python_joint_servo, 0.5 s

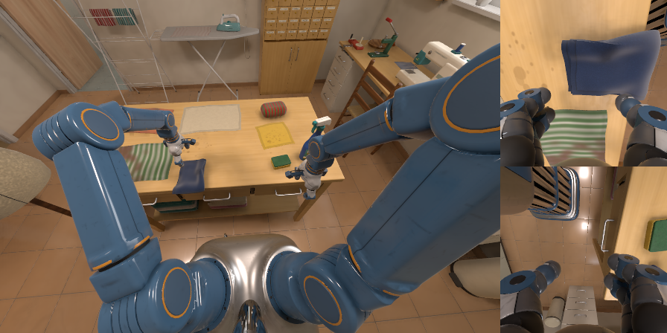R joints -20 17 -30 136 -25 28 13, 328 -231 1052, 0 0 -100, 100 0 0, 56, tips 0 -40 116, 15 39 118, -15 39 118. L joints 12 49 1 81 -28 46 8, 564 281 986, 6 0 -100, -100 -1 -6, 79, tips 0 52 116, 16 -50 118, -15 -50 118. Torso joints 290. Camera 50 -5 1613, 56 -4 -83, -7 -100 0
right.servo_j([-0.351, 0.291, -0.525, 2.377, -0.431, 0.496, 0.225])
right.gripper.move(0.056)
right.move_thumb(0.000, -0.040, 0.116)
right.move_index(0.015, 0.039, 0.118)
right.move_middle(-0.015, 0.039, 0.118)
left.servo_j([0.217, 0.863, 0.025, 1.415, -0.496, 0.795, 0.132])
left.gripper.move(0.079)
left.move_thumb(0.000, 0.052, 0.116)
left.move_index(0.016, -0.050, 0.118)
left.move_middle(-0.015, -0.050, 0.118)
torso.move(0.290)

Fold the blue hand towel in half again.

right.servo_j([-0.351, 0.292, -0.524, 2.376, -0.430, 0.496, 0.224])
right.move_index(0.015, 0.039, 0.117)
left.servo_j([0.178, 0.848, -0.032, 1.467, -0.459, 0.756, 0.325])
left.gripper.move(0.058)
left.move_thumb(0.000, 0.039, 0.116)
left.move_index(0.016, -0.039, 0.118)
left.move_middle(-0.015, -0.038, 0.118)
